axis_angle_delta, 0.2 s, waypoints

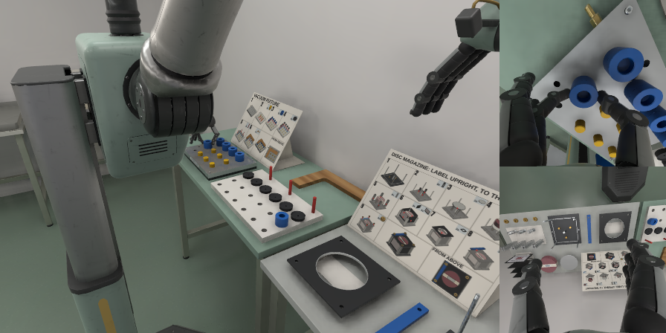R 402 -537 499, 0 0 -100, 0 100 0, 126, tips 0 -75 145, 23 74 147, 0 74 147, -23 74 147. L 466 624 45, 0 0 -100, 71 -71 0, 37, tips 0 30 145, 23 -78 145, 0 -25 146, -23 -78 145. Base. Camera -68 -729 622, 45 77 -45, 87 -50 1

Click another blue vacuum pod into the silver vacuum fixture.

right position: 0.0 0.0 0.0; rotation: 0.45 -0.89 0.03 0.1
left position: 0.0 0.0 -0.5; rotation: 0.42 -0.75 0.51 0.1; gripper: 2.2; thumb: 0.0 -1.5 -0.4; index: 0.0 0.0 0.0; middle: 0.0 2.2 -0.7; ring: 0.0 0.0 0.0
base: 0.0 0.0 0.0
